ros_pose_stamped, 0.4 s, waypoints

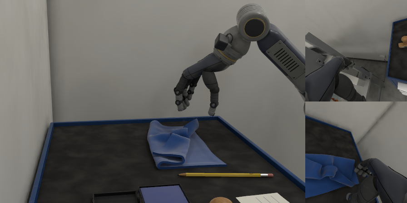R 281 -584 70, 0 -2 -100, 6 -100 2, 63, tips 15 8 124, 21 85 126, 4 86 125, -13 86 121, -27 88 109. L 567 -59 213, 0 0 -100, -100 0 0, 96, tips 15 12 123, 21 -106 124, 4 -106 125, -13 -107 122, -28 -104 102. Camera 1091 -146 301, -80 -56 -23, -57 82 1
right_pose: {position: {x: 0.2808, y: -0.5842, z: 0.0702}, orientation: {x: 0.999, y: 0.031, z: 0.001, w: 0.012}}
right_gripper: {position: 0.0625}
right_thumb: {thumb_x: 0.0148, thumb_y: 0.0080, thumb_z: 0.1242}
right_index: {index_x: 0.0212, index_y: 0.0852, index_z: 0.1256}
right_middle: {middle_x: 0.0040, middle_y: 0.0858, middle_z: 0.1254}
right_ring: {ring_x: -0.0126, ring_y: 0.0858, ring_z: 0.1215}
right_little: {little_x: -0.0274, little_y: 0.0879, little_z: 0.1092}
left_pose: {position: {x: 0.5669, y: -0.0593, z: 0.2134}, orientation: {x: 0.708, y: -0.707, z: -0.001, w: 0.000}}
left_gripper: {position: 0.0960}
left_thumb: {thumb_x: 0.0150, thumb_y: 0.0120, thumb_z: 0.1231}
left_index: {index_x: 0.0211, index_y: -0.1056, index_z: 0.1242}
left_middle: {middle_x: 0.0040, middle_y: -0.1062, middle_z: 0.1253}
left_ring: {ring_x: -0.0126, ring_y: -0.1069, ring_z: 0.1215}
left_little: {little_x: -0.0282, little_y: -0.1043, little_z: 0.1022}

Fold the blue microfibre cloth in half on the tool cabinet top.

right_pose: {position: {x: 0.2766, y: -0.5856, z: 0.0657}, orientation: {x: 1.000, y: 0.014, z: 0.001, w: 0.001}}
right_gripper: {position: 0.0624}
right_thumb: {thumb_x: 0.0149, thumb_y: 0.0076, thumb_z: 0.1244}
right_index: {index_x: 0.0210, index_y: 0.0858, index_z: 0.1255}
right_middle: {middle_x: 0.0041, middle_y: 0.0860, middle_z: 0.1250}
right_ring: {ring_x: -0.0124, ring_y: 0.0862, ring_z: 0.1221}
right_little: {little_x: -0.0273, little_y: 0.0879, little_z: 0.1091}
left_pose: {position: {x: 0.5669, y: -0.0594, z: 0.2135}, orientation: {x: 0.708, y: -0.707, z: -0.001, w: 0.000}}
